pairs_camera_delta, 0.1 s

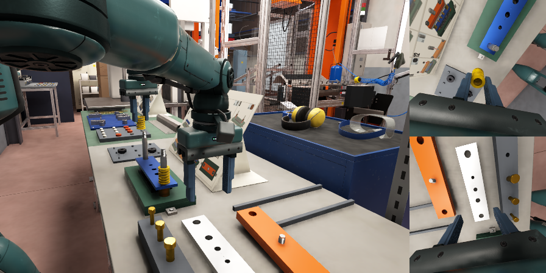R 9 101 498, -1 97 25, -89 10 -44, 67. L -209 -62 855, -2 97 26, -75 16 -64, 28. Base. Camera 337, 1 -97 -25

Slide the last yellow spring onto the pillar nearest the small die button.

R: position x=+0 y=+0 z=+0 | L: position x=+15 y=-18 z=-45 rotation rx=-0.1 ry=+0.1 rz=+0.0 grip=-13 | base forward=+0 left=+0 turn_left=+0.0
